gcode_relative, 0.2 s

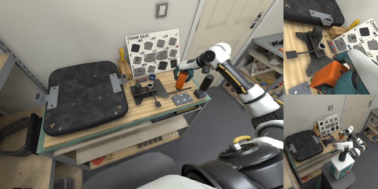R 457 -412 204, 1 -2 -100, 78 63 0, 36, tips 14 21 124, 25 71 125, 7 72 126, -10 44 56, -22 42 51. Base. Head -20 50. Camera 72 -32 677, 59 -22 -78, -34 -94 0

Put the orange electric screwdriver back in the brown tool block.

G91 G1 X-0.1 Y0.0 Z0.8 A0.0 B0.0 C0.0 S20.7
